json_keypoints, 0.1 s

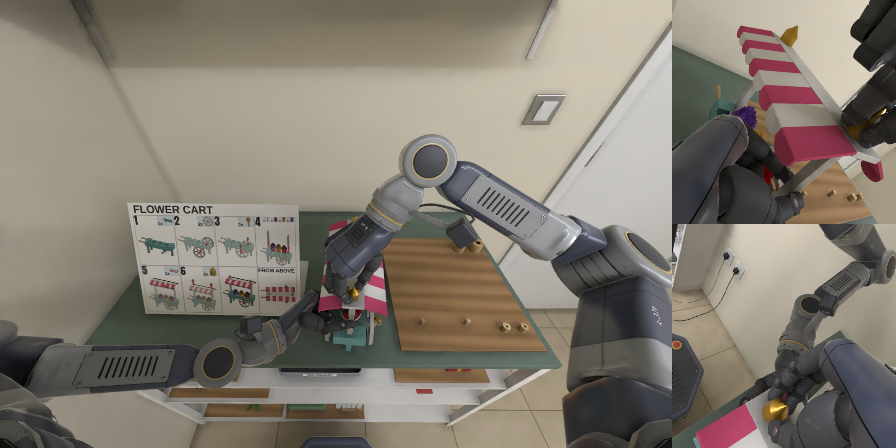R 345 -28 252, 0 0 -100, -47 88 0, 9, tips 12 33 124, 25 59 125, 6 56 124, -10 43 56, -22 42 51. L 346 -26 155, -8 -96 -26, -100 8 0, 0, tips 17 -34 124, 17 -54 126, 7 -45 63, -10 -43 56, -22 -42 51. Base. Head 0 41. Camera 118 0 606, 75 0 -66, 0 -100 0
{"right": {"points": [345.6, -28.1, 372.2, 352.2, -41.2, 252.2, 338.3, -15.5, 252.2], "thumb": [11.9, 33.1, 123.6], "index": [24.7, 59.1, 124.8], "middle": [6.0, 55.6, 124.1], "ring": [-10.1, 42.9, 55.9], "little": [-22.0, 42.1, 51.0]}, "left": {"points": [355.5, 89.1, 186.3, 335.9, -25.6, 155.1, 356.3, -27.2, 155.1], "thumb": [16.6, -34.2, 124.3], "index": [17.3, -54.5, 125.9], "middle": [6.6, -44.9, 62.5], "ring": [-10.1, -43.4, 55.6], "little": [-21.9, -42.2, 51.2]}, "base": [0.0, 0.0, 0.000], "head": [0.000, 0.722]}

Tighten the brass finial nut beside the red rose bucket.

{"right": {"points": [344.9, -28.5, 372.7, 349.9, -37.7, 252.8, 340.8, -19.9, 252.7], "thumb": [20.6, 54.0, 115.7], "index": [21.8, 48.5, 121.1], "middle": [5.4, 48.3, 120.5], "ring": [-10.2, 43.2, 55.8], "little": [-21.6, 42.1, 50.9]}, "left": {"points": [355.6, 89.1, 186.1, 336.3, -25.6, 155.0, 356.3, -27.3, 155.0], "thumb": [19.0, -51.6, 118.2], "index": [19.2, -37.8, 118.7], "middle": [6.6, -44.9, 62.4], "ring": [-10.3, -43.7, 55.4], "little": [-21.3, -41.7, 51.5]}, "base": [0.0, 0.1, 0.000]}
